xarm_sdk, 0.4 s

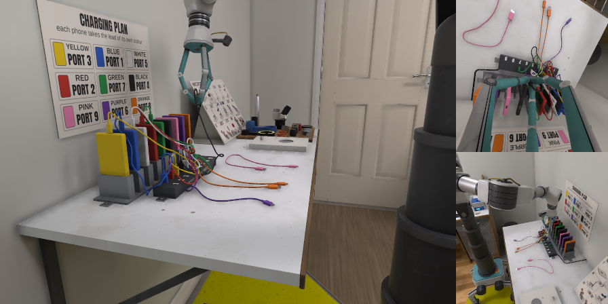R 557 -224 219, -3 24 -97, 24 94 22, 0, tips 0 -11 197, 3 3 198, -3 2 198. Base. Camera 214 562 286, 30 -92 -25, -95 -30 -2
arm.set_servo_cartesian([557.4, -224.3, 218.8, 167.1, -4.9, 166.7])
arm.set_gripper_position(0)
arm.move_thumb(0.0, -10.8, 196.7)
arm.move_index(3.0, 2.6, 198.3)
arm.move_middle(-3.3, 2.5, 198.3)
base.move(0.0, 0.0, 0.0)

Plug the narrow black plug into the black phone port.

arm.set_servo_cartesian([637.8, -218.9, 225.7, 167.8, -5.9, 176.7])
arm.set_gripper_position(326)
arm.move_thumb(0.0, 23.7, 180.1)
arm.move_index(-42.0, -24.5, 166.3)
arm.move_middle(41.7, -23.8, 166.4)
base.move(-0.1, 0.0, 0.0)
